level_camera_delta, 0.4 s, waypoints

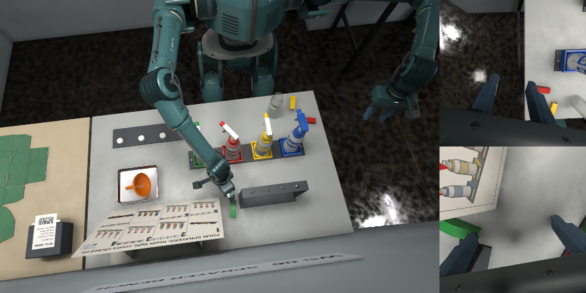R -3 992 193, 6 99 -9, -57 11 82, 108. L 497 767 380, -2 99 -14, -99 0 13, 40. Base. Camera 1021, -1 94 34, 100 1 0

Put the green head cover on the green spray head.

R503495479 L500500500 B500500500
